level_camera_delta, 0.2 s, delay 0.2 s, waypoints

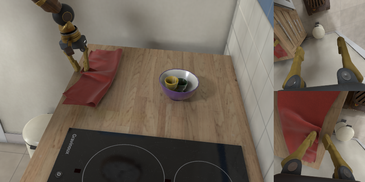R -191 614 888, 20 98 -4, -96 21 19, 20. L -559 392 926, -1 100 0, -99 -1 12, 100. Camera 640, 2 63 77, 100 -3 0

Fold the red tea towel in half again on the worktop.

R497490501500500500511 L500500500500500500500
